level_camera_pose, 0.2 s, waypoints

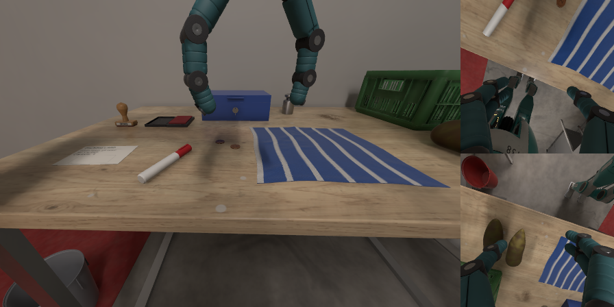R 475 -55 165, 0 100 -1, -94 0 -34, 94, tips 0 -58 146, 12 53 147, -12 53 147. L 25 20 184, 0 100 0, 94 0 34, 94, tips 0 58 146, 12 -53 147, -12 -53 147. Camera 164, 0 44 90, 100 0 0
R619486291500600499406500466094t500500500i500500500m500500500 L506505296500600500594500534094t500500500i500500500m500500500

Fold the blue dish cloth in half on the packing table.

R612489294500600499412500452078t500507500i500489500m500489500 L508506298499600499588501548079t500494500i500511500m500511500
